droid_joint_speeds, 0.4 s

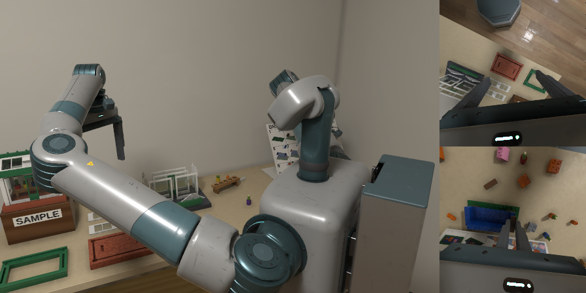R joints 126 37 106 88 -125 -57 -76, 274 -809 896, 0 -1 -100, 55 83 -1, 15. L joints 112 16 -83 67 105 -110 56, 668 82 1164, 0 0 -100, 0 100 0, 128. Torso joints 627. Base. Camera -153 663 1561, 53 -78 -35, -83 -55 -2

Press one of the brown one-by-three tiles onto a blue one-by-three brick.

[-0.01, 0.04, 0.06, 0.01, 0.00, 0.06, -0.03, 1.00, 0.00, 0.00, 0.00, 0.00, 0.00, 0.00, 0.00, 0.00, 0.001, 0.000, 0.000, 0.000]
